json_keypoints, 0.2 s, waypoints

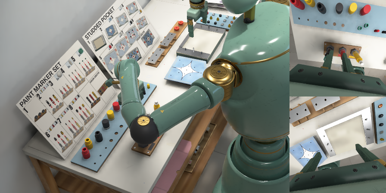R 466 -242 144, 0 0 -100, 0 -100 0, 110. L 399 349 153, 0 0 -100, 6 -100 0, 28. Base. Camera -441 1212 1379, 48 -54 -69, -81 -58 -11
{"right": {"points": [465.9, -241.5, 263.5, 465.8, -176.9, 143.3, 465.9, -306.9, 143.7]}, "left": {"points": [399.3, 348.8, 273.4, 400.4, 325.2, 153.3, 397.7, 373.5, 153.5]}, "base": [0.0, 0.0, 0.000]}

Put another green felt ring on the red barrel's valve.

{"right": {"points": [465.7, -241.9, 263.4, 465.6, -177.2, 143.3, 465.8, -307.2, 143.6]}, "left": {"points": [436.9, 319.5, 272.9, 435.4, 295.9, 152.8, 437.8, 344.2, 153.0]}, "base": [0.1, 0.1, 0.000]}
